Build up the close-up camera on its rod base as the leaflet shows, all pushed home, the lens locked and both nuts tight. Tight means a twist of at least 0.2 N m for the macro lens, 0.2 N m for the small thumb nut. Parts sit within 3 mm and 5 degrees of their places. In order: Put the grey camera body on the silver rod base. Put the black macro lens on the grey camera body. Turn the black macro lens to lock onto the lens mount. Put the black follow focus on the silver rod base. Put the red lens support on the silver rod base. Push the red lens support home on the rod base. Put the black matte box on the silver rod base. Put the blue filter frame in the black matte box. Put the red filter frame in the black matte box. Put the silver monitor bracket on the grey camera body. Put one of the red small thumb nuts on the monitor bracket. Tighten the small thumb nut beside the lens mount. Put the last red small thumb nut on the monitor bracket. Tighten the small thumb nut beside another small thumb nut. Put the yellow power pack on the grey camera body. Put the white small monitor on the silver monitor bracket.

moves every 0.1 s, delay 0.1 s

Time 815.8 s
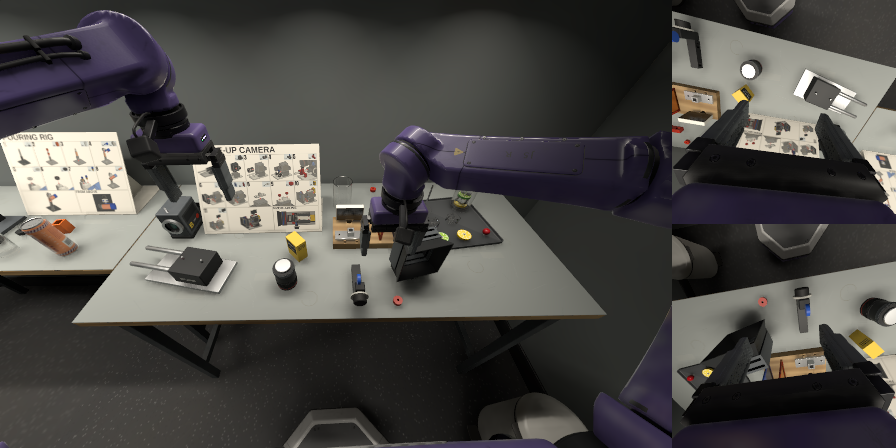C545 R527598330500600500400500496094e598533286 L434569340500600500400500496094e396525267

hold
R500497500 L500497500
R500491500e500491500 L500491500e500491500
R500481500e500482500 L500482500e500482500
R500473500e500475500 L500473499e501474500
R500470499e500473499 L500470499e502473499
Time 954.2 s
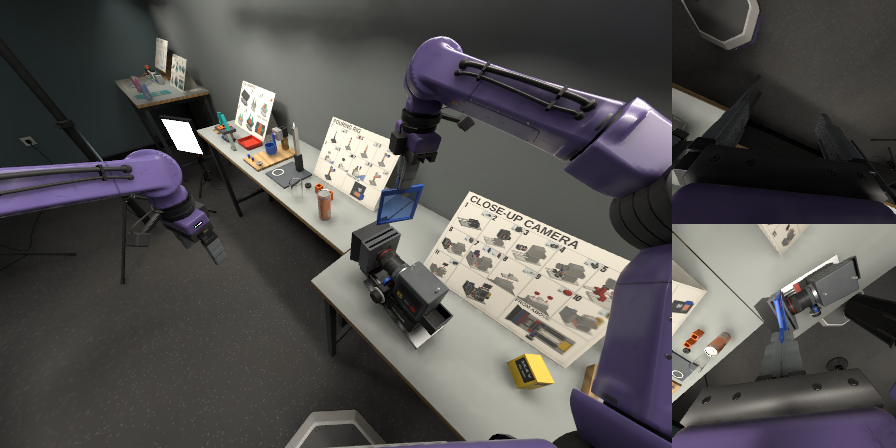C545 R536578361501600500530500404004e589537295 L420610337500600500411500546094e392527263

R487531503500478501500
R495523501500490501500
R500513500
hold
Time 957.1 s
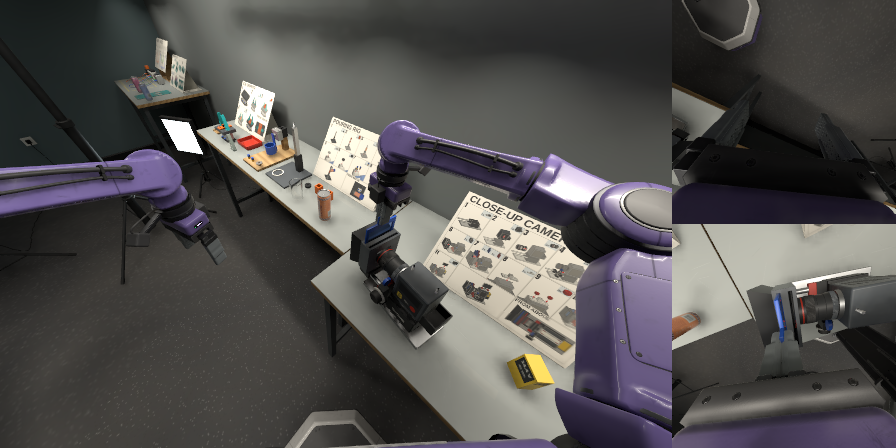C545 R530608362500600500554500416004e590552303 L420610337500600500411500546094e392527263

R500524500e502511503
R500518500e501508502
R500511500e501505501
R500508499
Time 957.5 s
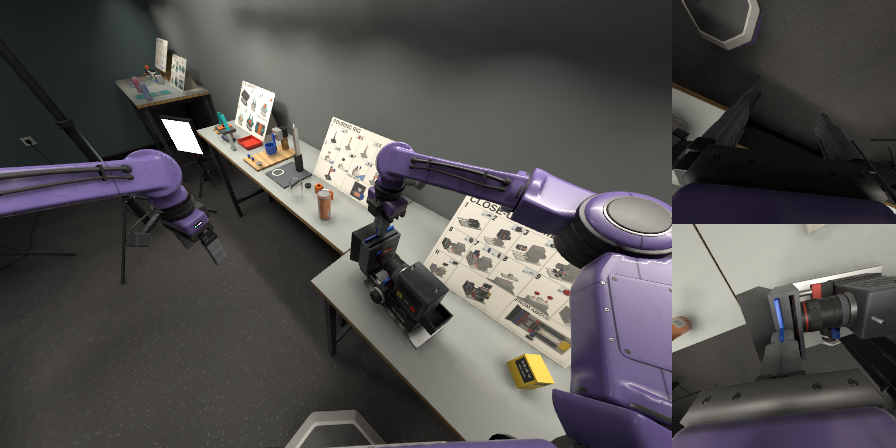C545 R530618362500600500554500416004e591556304 L420610337500600500411500546094e392527263

hold
hold
hold
R500502500500500499518
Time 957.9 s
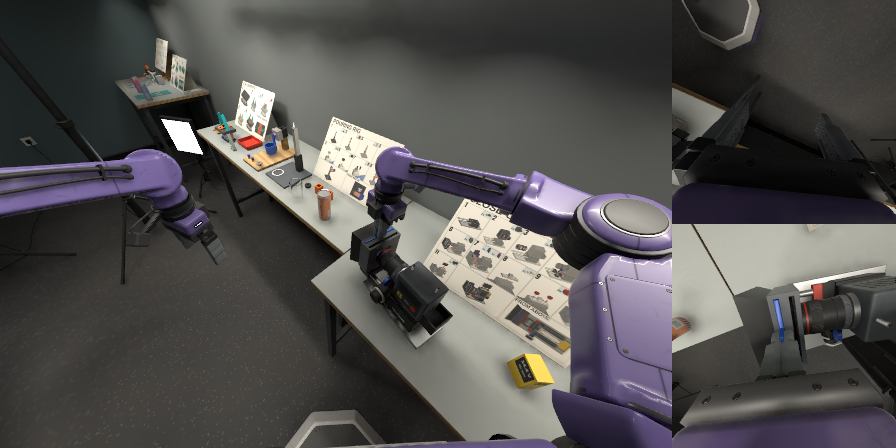C545 R530619362500600500554500416004e591557304 L420609338500600500411500546094e392527264

hold
hold
hold
hold
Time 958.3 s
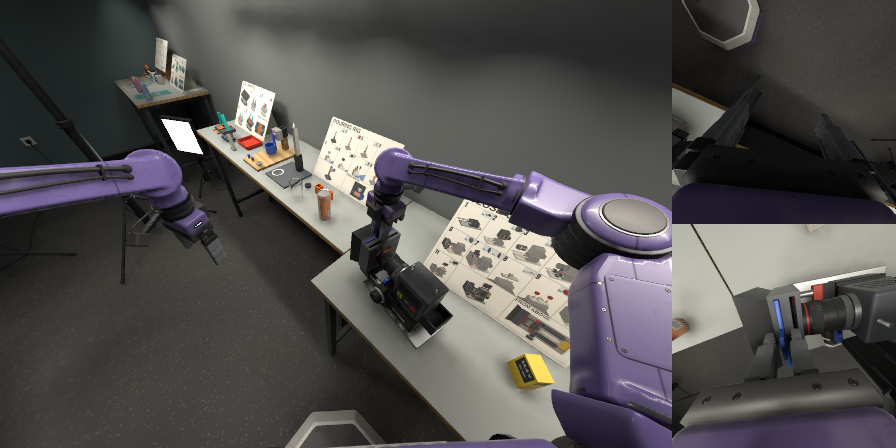C545 R530620362501600500554500416022e591557304 L420610337500600500411500546094e392527263

hold
R500495500 L500488500
R500488500 L500476500
R500479500 L500466500
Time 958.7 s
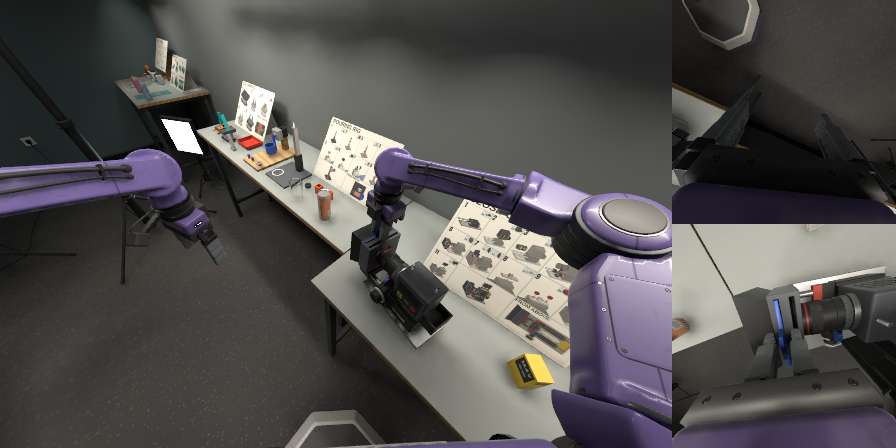C545 R530620362501600500554500416022e591556304 L420609337500600500411500546094e392527263

R501471498 L500467499
R505464492 L501477499
R511460483e514483486
R521461469e528485477 L500498500
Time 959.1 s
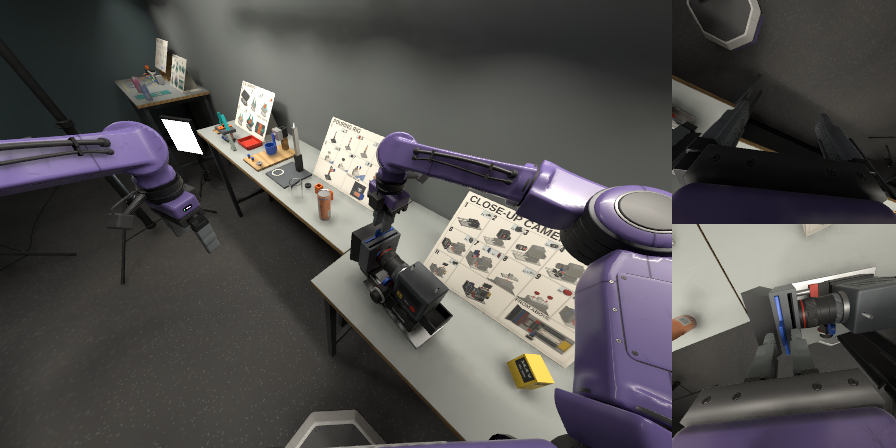C545 R531610361501600501554500416022e591552302 L420598337500600500411500546094e394523260

R530465457
R536469448
R537473445499500500500
R531479452
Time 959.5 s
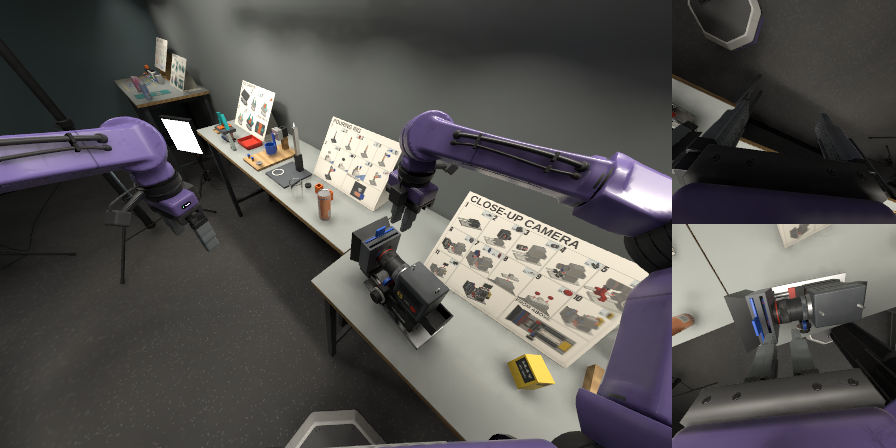C545 R540597347500600501554501416022e603546291 L420597337500600500411500546094e394523260

R524486464
R514492480
R506497491
R501500498
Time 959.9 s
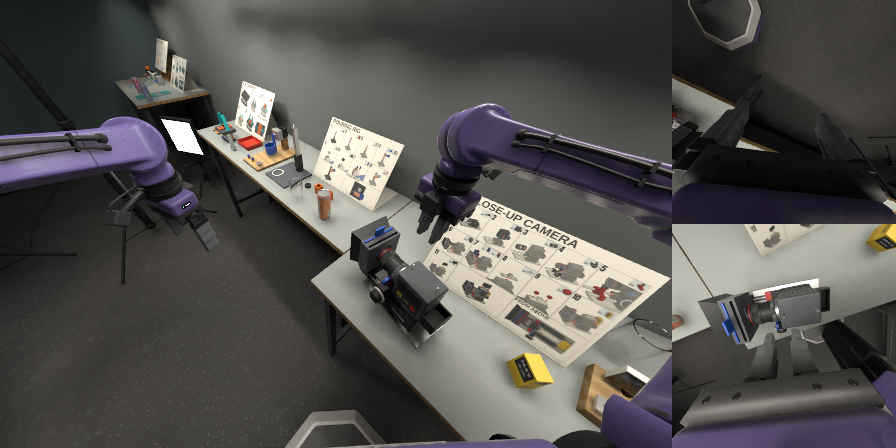C545 R549591334500600501554501416022e614546280 L420597338500600500411500546094e394523260

hold
hold
hold
B500500497
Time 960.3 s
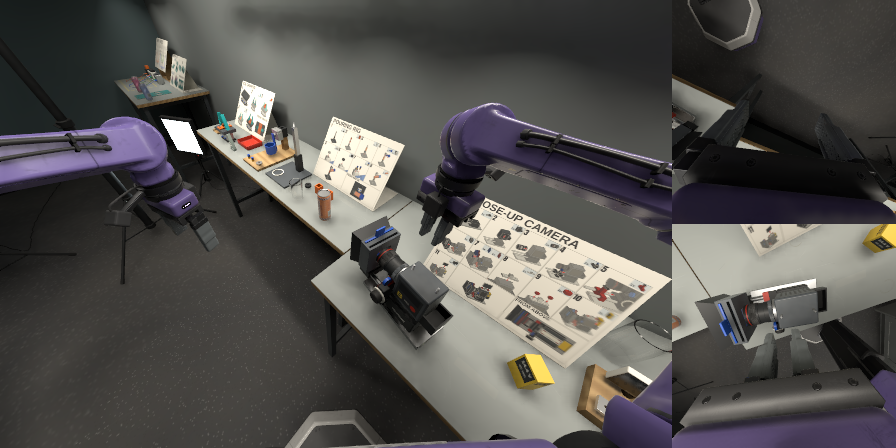C545 R550591333501600500554500416022e614546280 L420597337500600500411500546094e394523260

B500500492
B501500485
B502500479
B502500473
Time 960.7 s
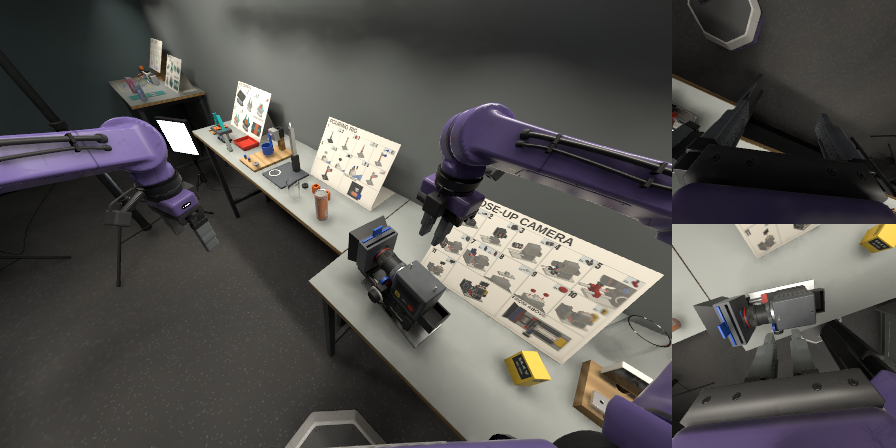C545 R550591333501600500554500416022e614545280 L420597337500600500411500546094e394523260

R501500500 L501500501 B502500468
R501500499 B502500462
L501499500 B503500457
B503500451
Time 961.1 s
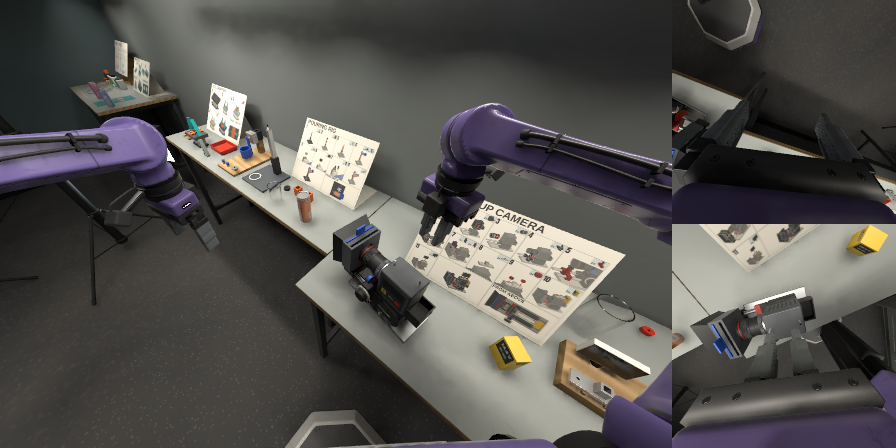C545 R550591333501600500554500416022e614545280 L420597338500600500411500546094e394523260

R501500500 B503500446
B503500441
L501500500 B504500438
Re501504502 B505500433
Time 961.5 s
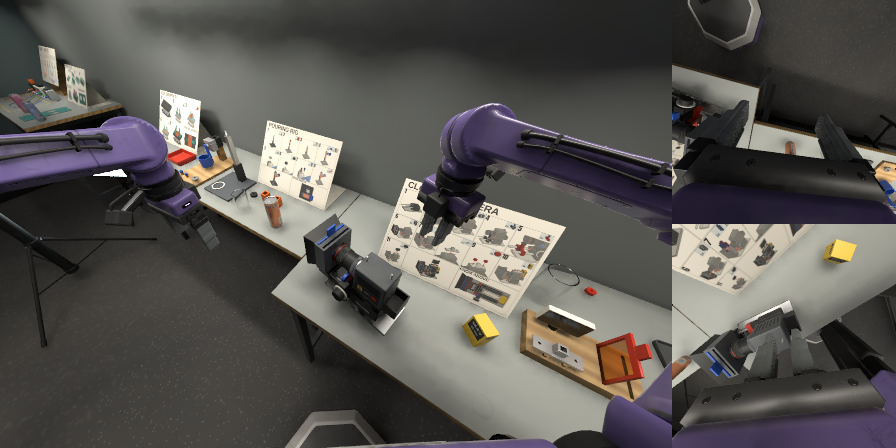C545 R550591333501600500554500416022e614546279 L420597338500600500411500546094e394523260

R501500500 B505500429
B505500426
L501500500 B505500423
B505500420
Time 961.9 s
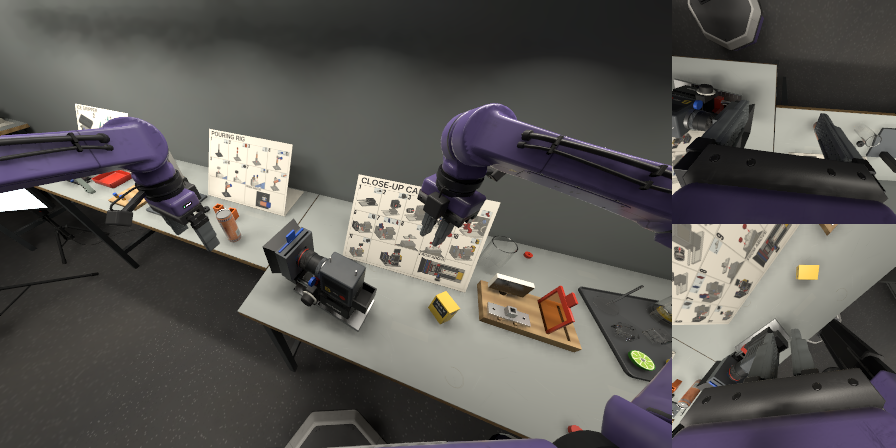C545 R550591333501600500554500416022e615547280 L420597338500600500411500546094e394523260

B505500417
B505500415
B505499413
L501499500 B506499412
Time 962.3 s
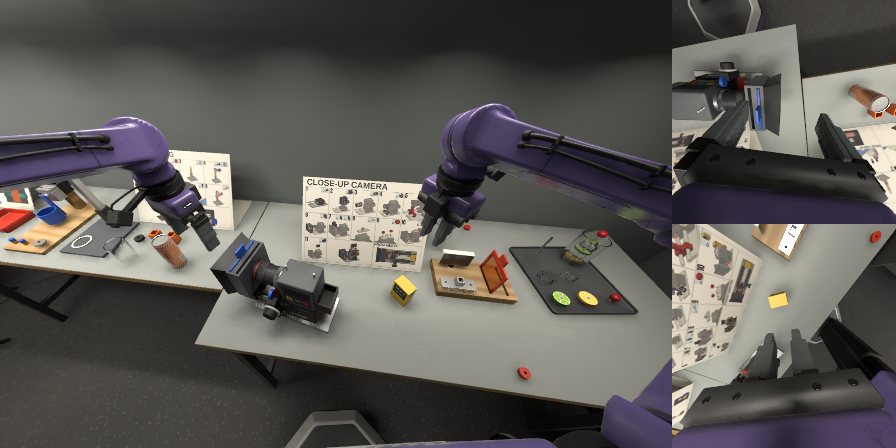C545 R550591333501600500554500416022e614547280 L420597338500600500411500546094e394523260

B506499412
B506499412
B505499412
B505499412
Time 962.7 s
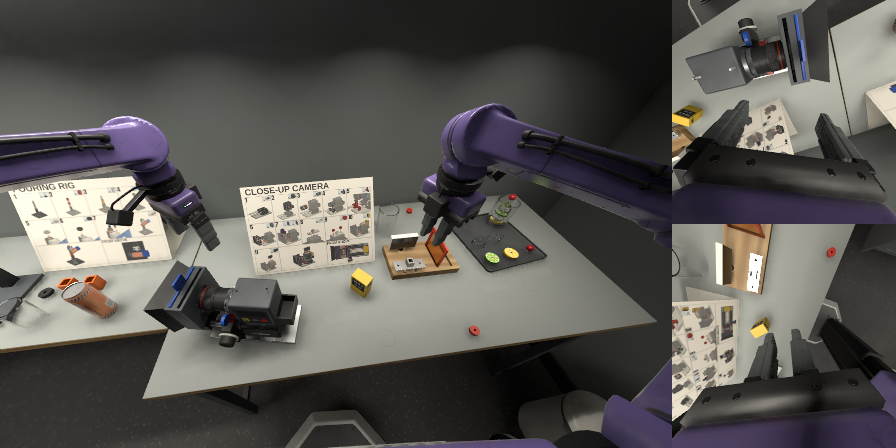C545 R550591333501600500554500416022e614547280 L420597338500600500411500546094e394523260

L500500499 B505499413
B506499415
B506499417
B505500419
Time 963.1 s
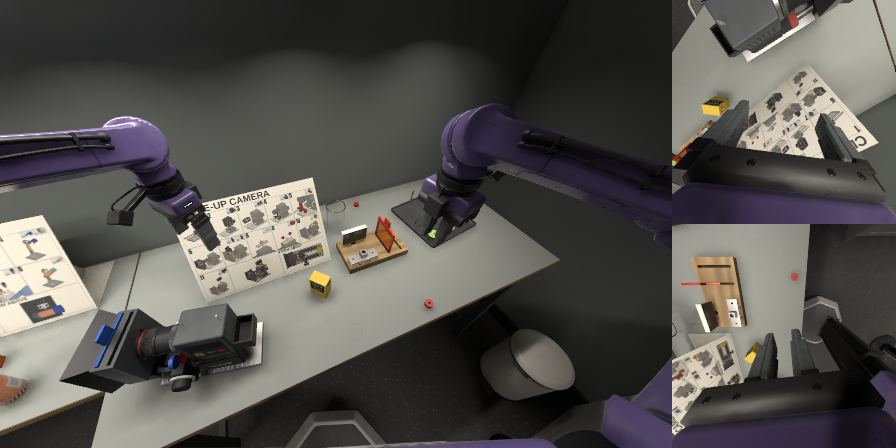C545 R550591333500600500554500416022e614547280 L420597338500600500411500546094e394523261

B505500422
B505500425
B504500428
B504500431
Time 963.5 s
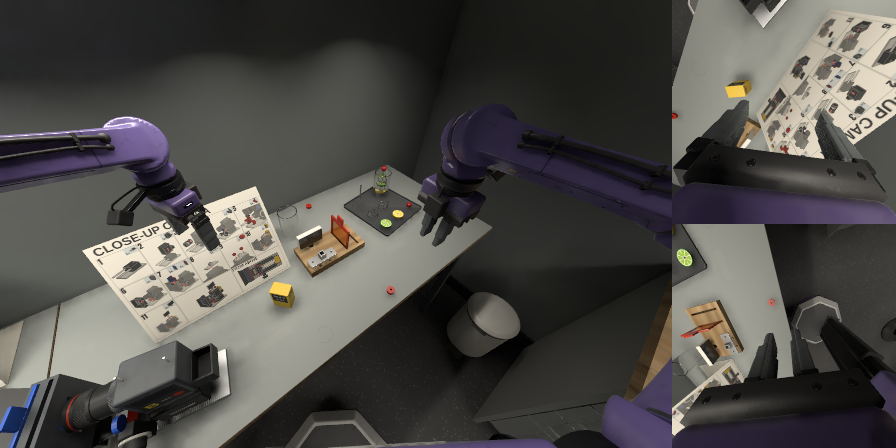C545 R550591333500600500554500416022e614547280 L420597338500600500411500546094e394523260

B504500435
L499500499 B504500440
B503500445
B503500450
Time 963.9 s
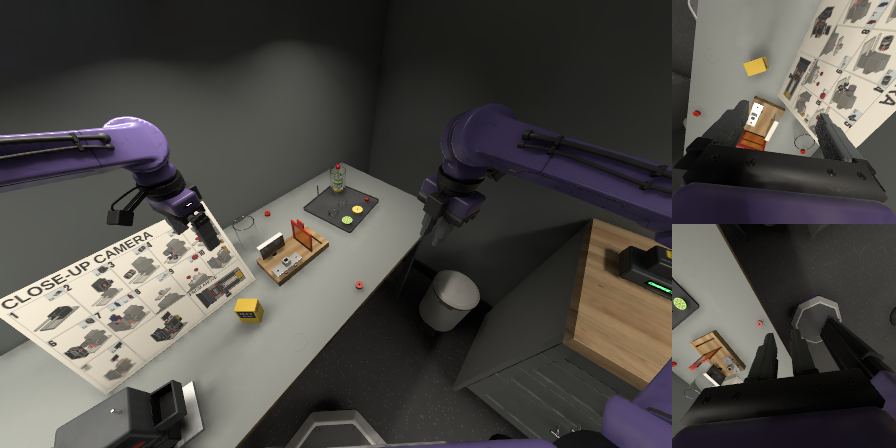C545 R550591333500600500554500416022e614547280 L420597338500600500411500546094e394523260

R499499499 B503500455
B503500460
L499500500 B502500466
B502500471
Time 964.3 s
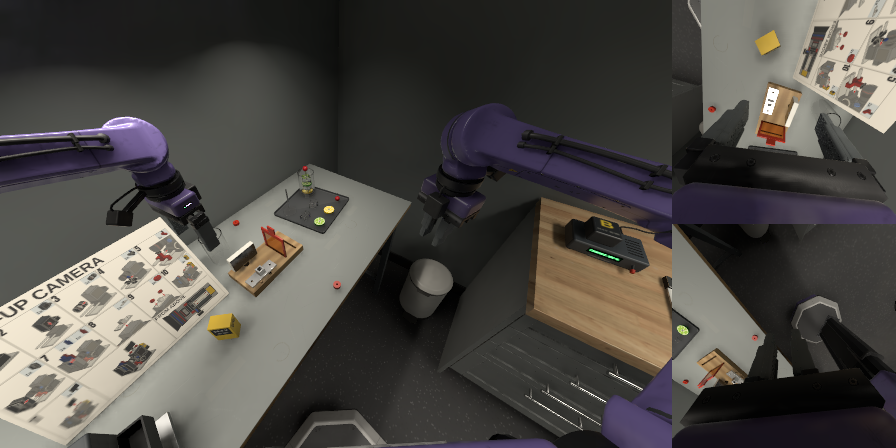C545 R550591333500600500554500416022e614547280 L420597338500600500411500546094e394523260

R499500500 B501500477
B501500483
R499500500 L499500499 B501500490
hold
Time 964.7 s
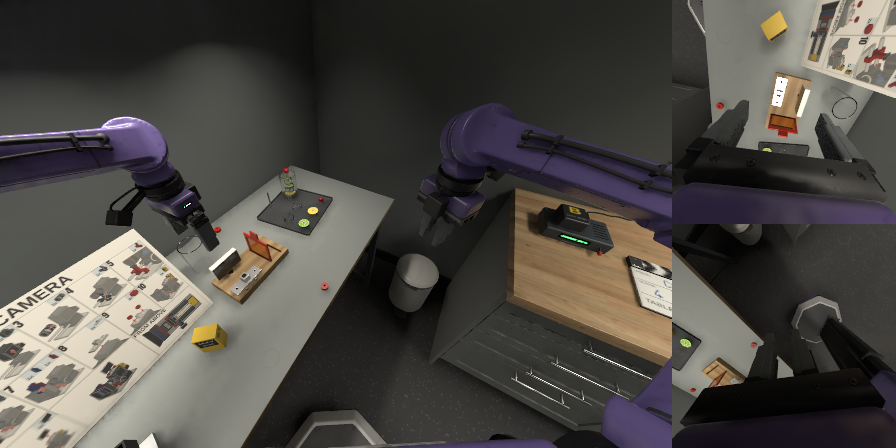C545 R550591333500600500554500416022e614547280 L420597338500600500411500546094e394523260

hold
hold
hold
L500499499
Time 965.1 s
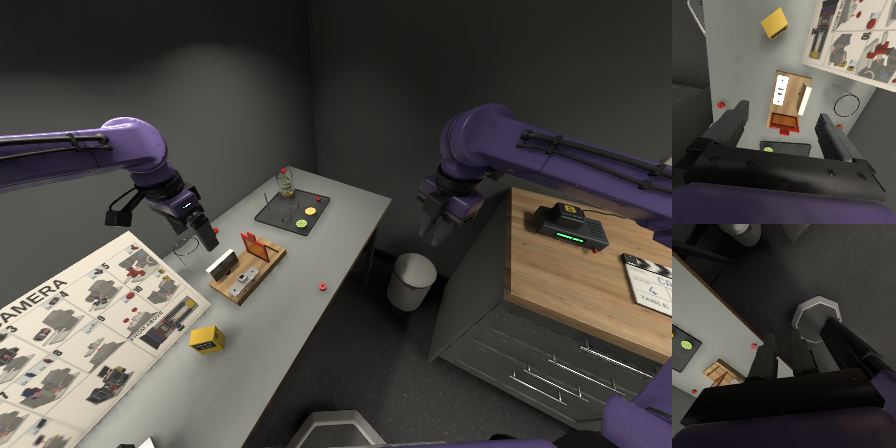C545 R550591333501600500554500416022e614547280 L420597338500600500411500546094e394523260

R500500500
hold
hold
L502504509500509500460
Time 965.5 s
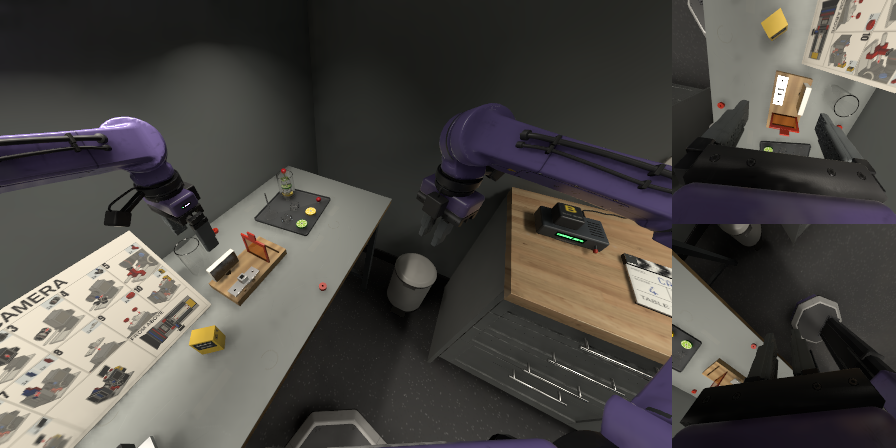C545 R550591333501600500554500416022e614547280 L420597337500600500411500546094e394523260

L506509519500519500460
L510516533499533500460
L513521543499543500475
L514526549499549500500
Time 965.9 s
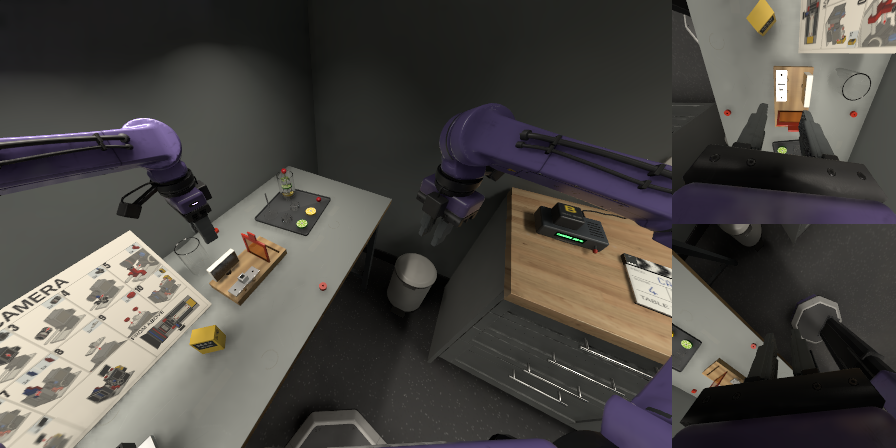C545 R550591333501600500554500416022e614547281 L422601345500600499427501568032e395526267

L514528550500551500500
L514529549500551499500e516538547
L514530547500551499500e518541544
L512533542500551499500
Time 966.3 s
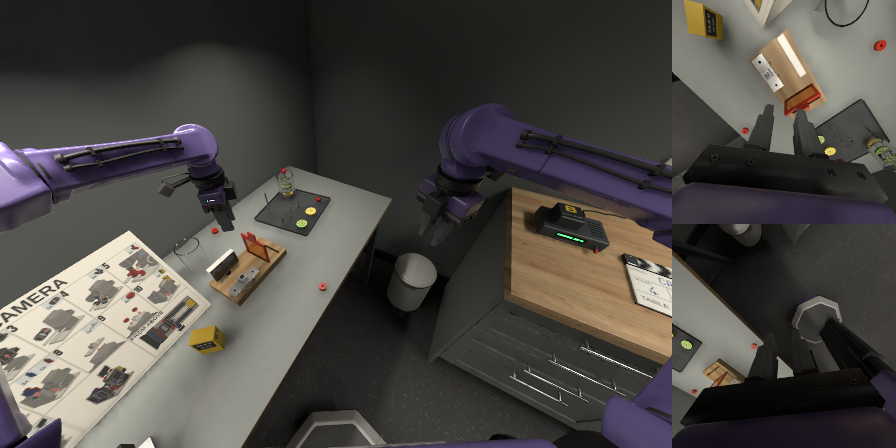C545 R550591333501600500554500416022e614547280 L427610363499600497481503598030e400537284

L510536535500550499500
L506534523500542499500
L503529512500533499500
L501518504501519500500
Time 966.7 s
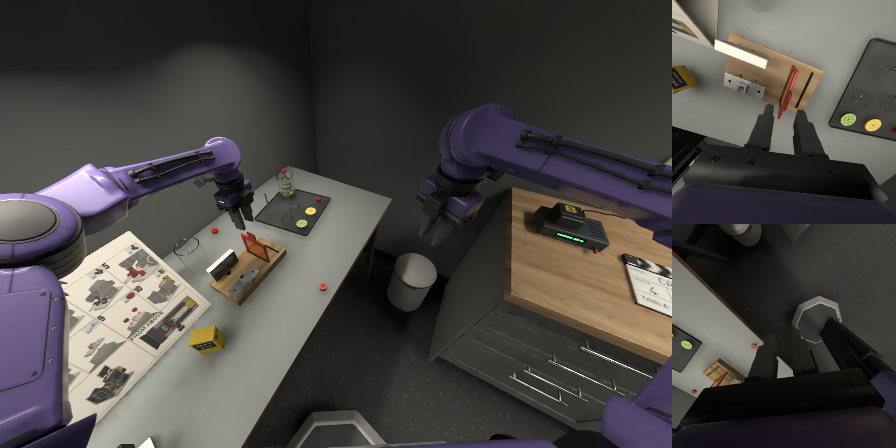C545 R550591333501600500554500416022e614547280 L430623374498600496538504592030e407551296

L500508501501509500500
hold
hold
hold
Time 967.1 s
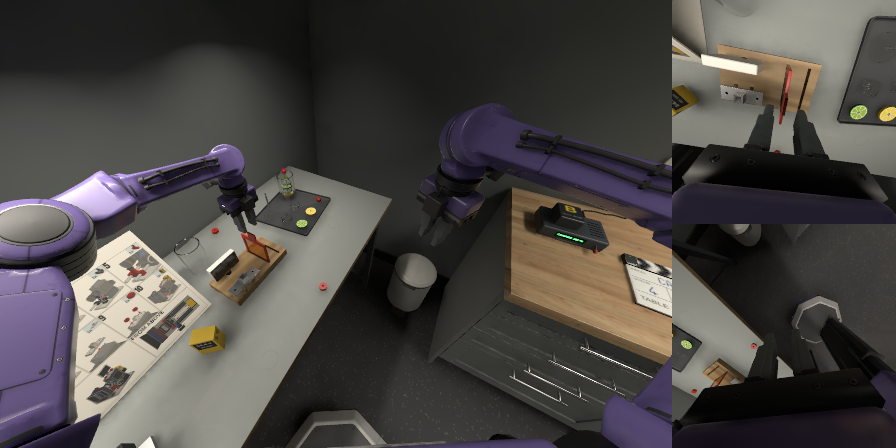C545 R550591333501600500554500416022e614547280 L430626375498600496549504587030e407554298

L500509500
L500518500500499500500
L500527499
L500529500
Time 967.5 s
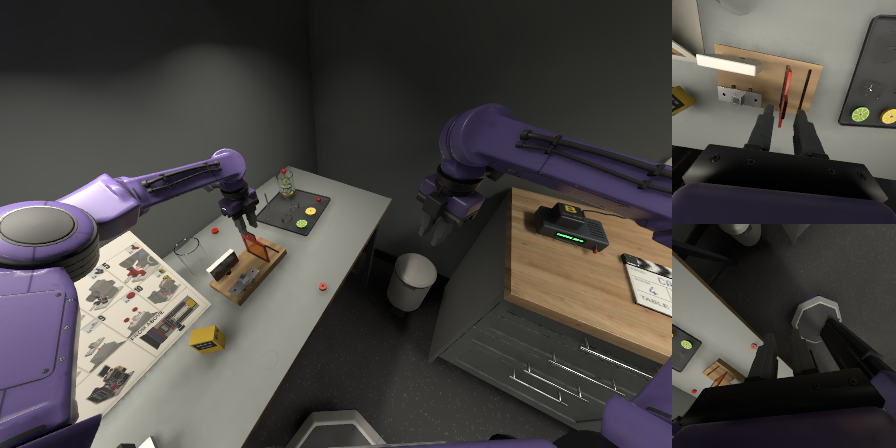C545 R550591333501600500554500416022e614547280 L431630375498600497549504587030e407555298

L500524500
L500517499
L500508499
hold
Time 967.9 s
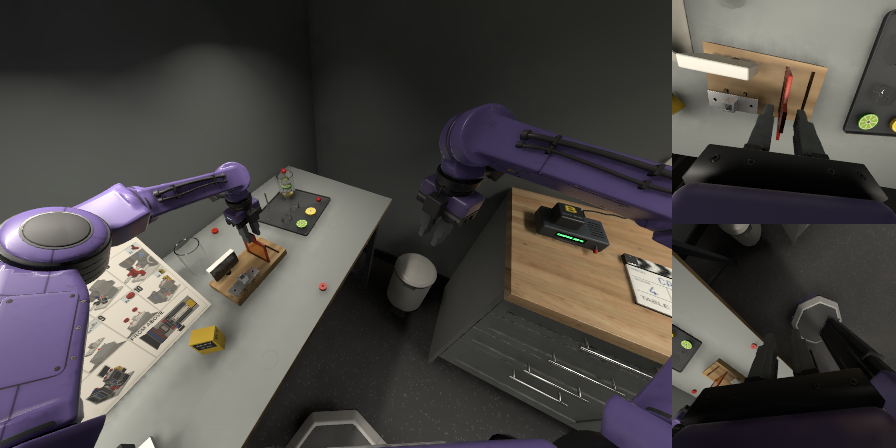C545 R550591333501600500554500416022e614547280 L431638374498600496549504587030e408559300

hold
L500500500
L500500500501500500470
hold
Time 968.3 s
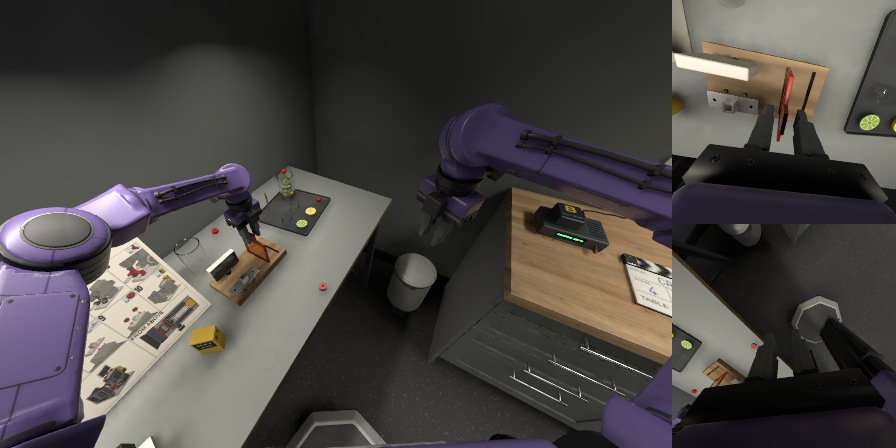C545 R550591333501600500554500416022e614547280 L431639375498600497549504587027e408559300

L500500500
Le498504500
hold
hold
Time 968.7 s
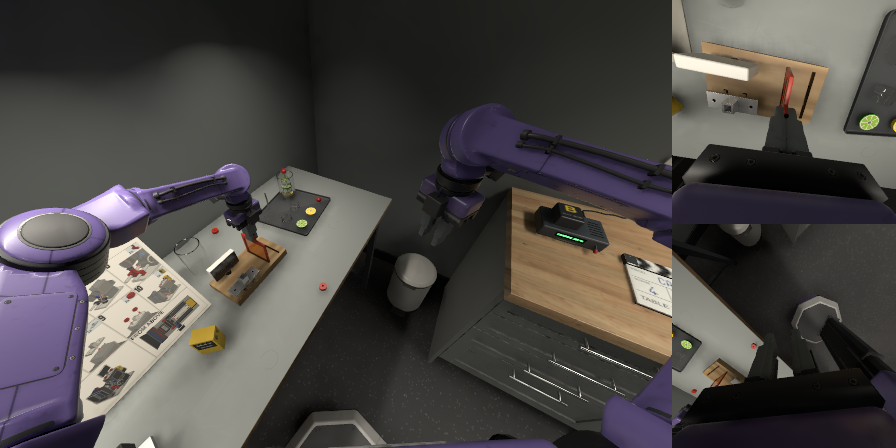C545 R550591333501600500554500416022e614546280 L431638375498600497549503587004e407559300

hold
L500494500
L500487501
L501476501
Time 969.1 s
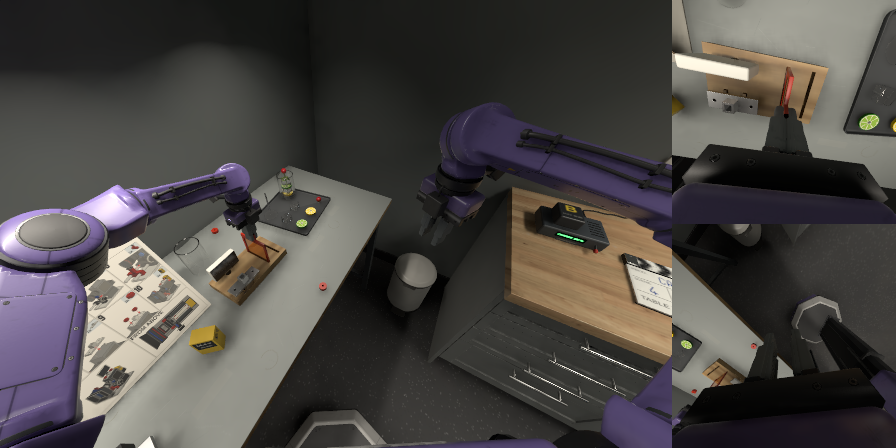C545 R550591333501600500554500416022e614546280 L430637374498600497549503587004e407560299

L501467500
L501455498
L500447493
L500438486499500500500
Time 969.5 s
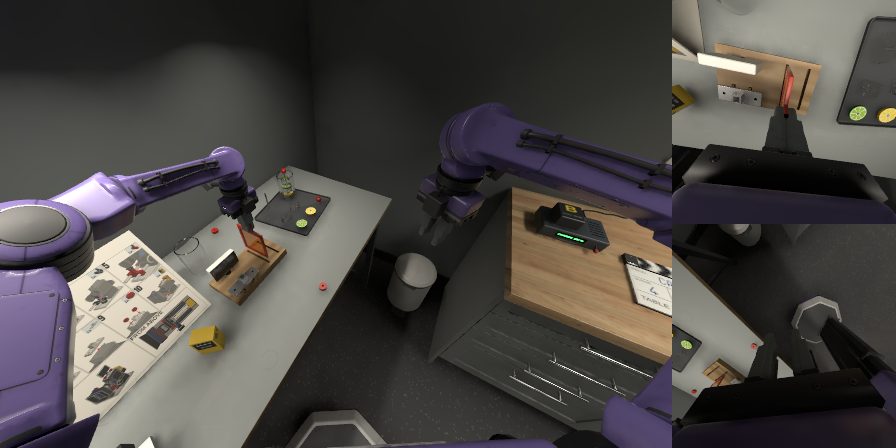C545 R550591333501600500554500416022e614546280 L431625374498600498549503587004e407554298

L499431480e490469480
L498428475e488469477
L497427473
L497428472
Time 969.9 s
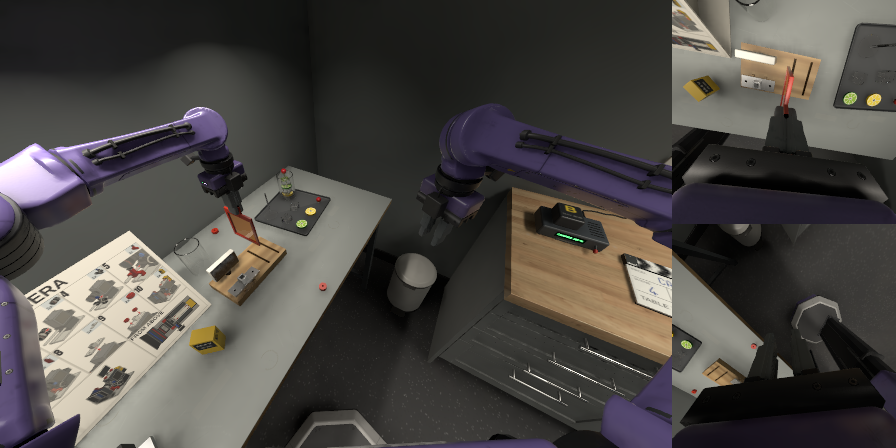C545 R550591333501600500554500416022e614547280 L430601367498600498548503587004e403544291

L497429472
L498440476
L498454481
L499474489
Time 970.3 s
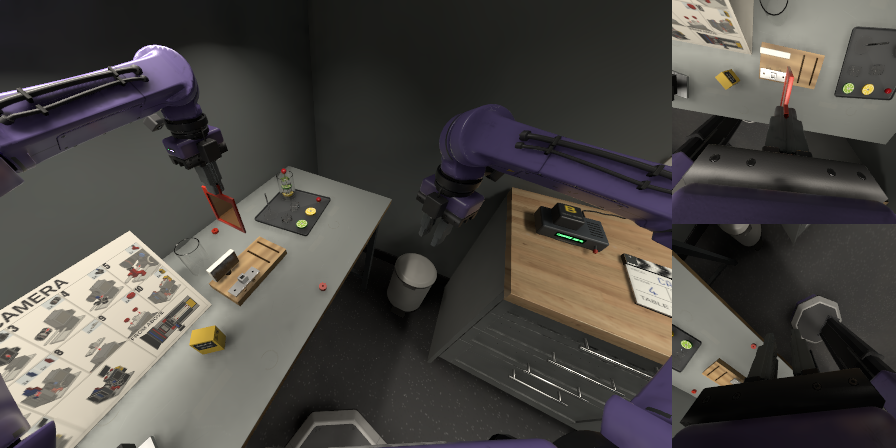C545 R550591333501600500554500416022e614547280 L430577358498600497548503587004e402533282

hold
L499498500
hold
hold
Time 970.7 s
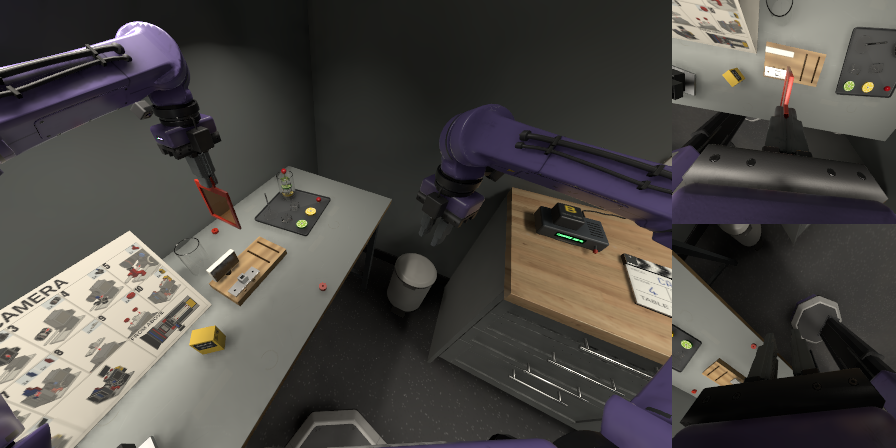C545 R550591333501600500554500416022e614547280 L429573356498600497548504587004e402530280

hold
B499500504
B498500512
B496500522
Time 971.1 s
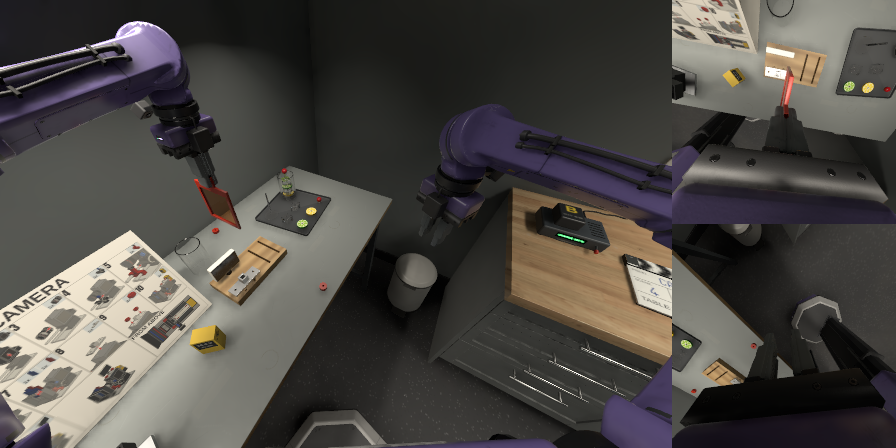C545 R550591333500600500554500416022e614547280 L429573356498600497548504587004e403530280

L498500499 B495500531
R498499499 B493500539
B491500547
L499499498 B490500555
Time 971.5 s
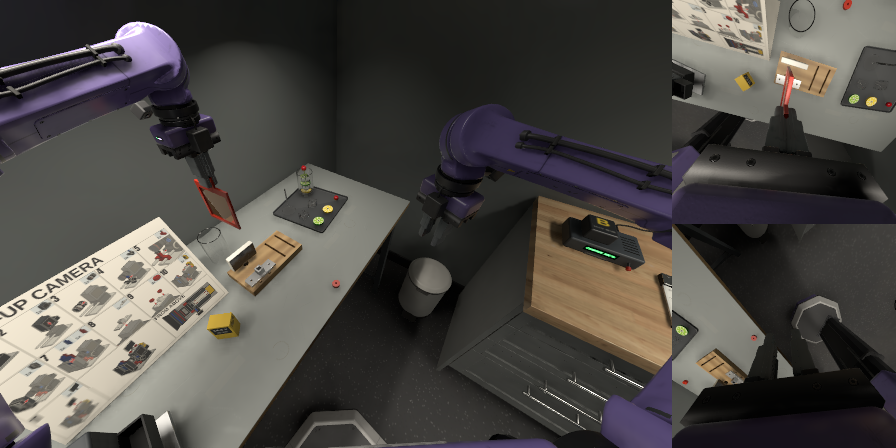C545 R550591333501600500554500416022e615547278 L429573356498600497548504587004e403530281

L499499498 B489499562
R499500500 B488499567
B487499572
B486499576
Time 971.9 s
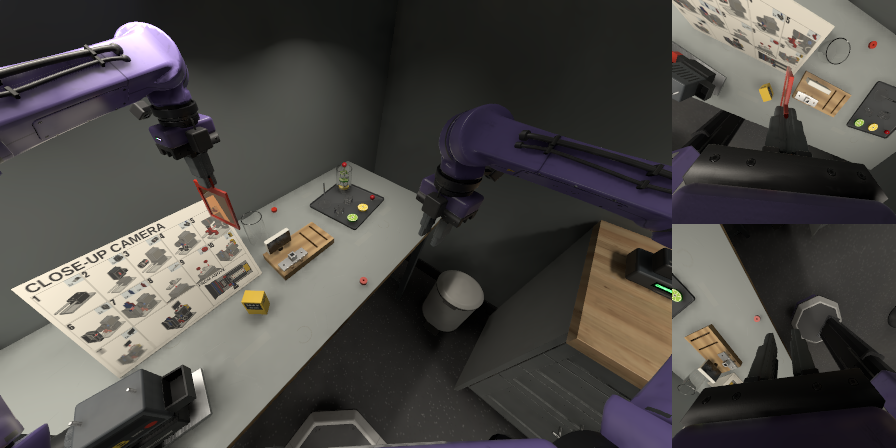C545 R549591333501600500554500416022e615547278 L429573356498600497548504587004e404530282

B486499580
L500499498 B485499582
R500499499 B485499584
B485499585
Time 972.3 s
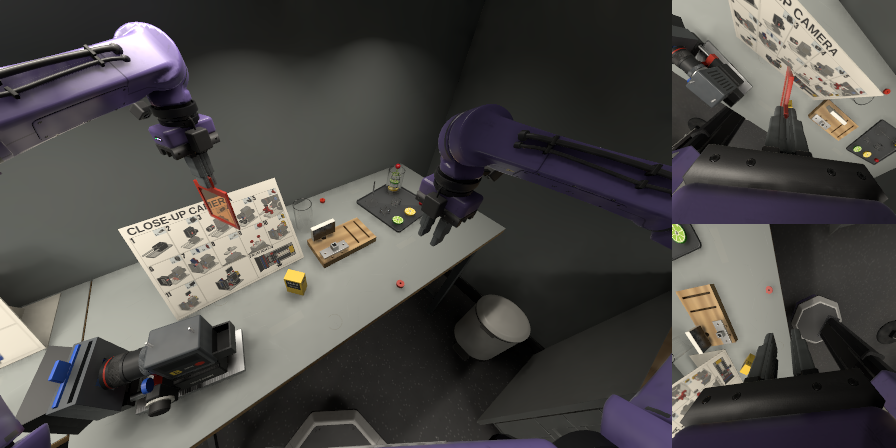C545 R549591333501600500554500416022e616547278 L429573356498600497548504587004e404530283

B485499585
B485499583
B485499580
B486499577
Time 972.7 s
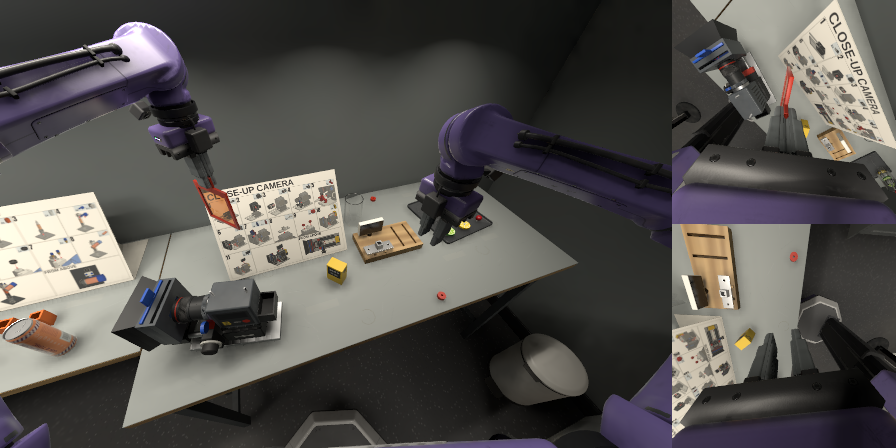C545 R549591333501600500554500416022e616546278 L429573356498600497548504587004e404530283

B487499573
B488499568
B489499561
B490499554
